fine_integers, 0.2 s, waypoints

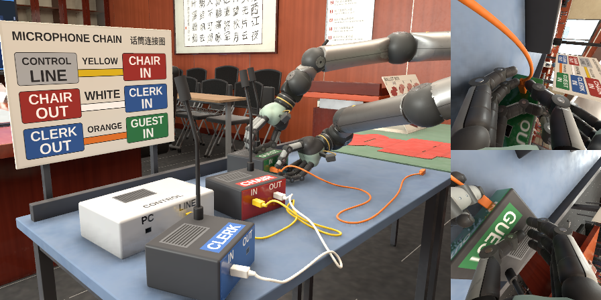R 806 9 875, 47 34 -81, 67 45 58, 2, tips 0 -10 144, 23 10 147, 0 10 147, -23 10 147. L 720 36 829, 64 69 -33, 23 23 94, 8, tips 0 7 144, 23 -23 147, 0 -18 149, -23 19 112. Base. Camera 497 1141 1135, 33 -92 -22, -94 -33 0
80560,895,87482,12893,24382,7975,246,0,-999,14377,2303,994,14678,0,1017,14687,-2303,994,14678,71980,3630,82907,8402,21058,15025,792,0,714,14388,2303,-2314,14707,0,-1848,14926,-2303,1927,11220,0,0,0

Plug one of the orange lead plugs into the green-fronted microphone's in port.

80372,953,86167,12973,24536,7900,2356,0,-3139,15018,2303,1021,14689,0,1020,14689,-2303,1021,14689,72421,3556,82891,8349,21145,14788,0,0,206,14191,2303,-2288,14703,0,-548,14510,-2303,1897,11190,37,-3,-2
